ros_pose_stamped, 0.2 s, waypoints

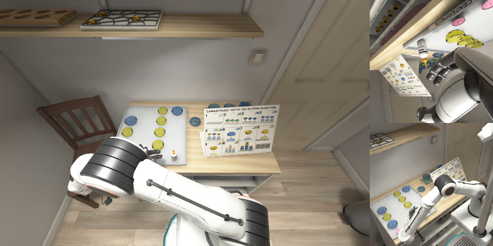R 333 296 188, 15 -95 26, 73 -7 -68, 66, tips 21 22 177, 33 110 178, 9 109 178, -14 57 94, -30 55 84. Base. Head 0 50. Camera 17 159 828, 64 0 -77, 0 -100 0
pose: {position: {x: 0.3333, y: 0.2962, z: 0.1881}, orientation: {x: 0.188, y: 0.577, z: -0.708, w: 0.362}}
gripper: {position: 0.0664}
thumb: {thumb_x: 0.0213, thumb_y: 0.0221, thumb_z: 0.1767}
index: {index_x: 0.0334, index_y: 0.1105, index_z: 0.1784}
middle: {middle_x: 0.0086, middle_y: 0.1090, middle_z: 0.1779}
ring: {ring_x: -0.0142, ring_y: 0.0572, ring_z: 0.0935}
little: {little_x: -0.0300, little_y: 0.0553, little_z: 0.0840}
base: {forward: 0.0000, left: 0.0000, turn_left: 0.000}
head: {pan: -0.001, tilt: 0.881}

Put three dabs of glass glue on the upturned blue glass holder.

pose: {position: {x: 0.3326, y: 0.2946, z: 0.1857}, orientation: {x: 0.126, y: 0.590, z: -0.729, w: 0.324}}
gripper: {position: 0.0657}
thumb: {thumb_x: 0.0213, thumb_y: 0.0231, thumb_z: 0.1767}
index: {index_x: 0.0332, index_y: 0.1098, index_z: 0.1784}
middle: {middle_x: 0.0086, middle_y: 0.1092, middle_z: 0.1779}
ring: {ring_x: -0.0150, ring_y: 0.0572, ring_z: 0.0939}
little: {little_x: -0.0305, little_y: 0.0555, little_z: 0.0842}
base: {forward: 0.0001, left: 0.0000, turn_left: 0.000}
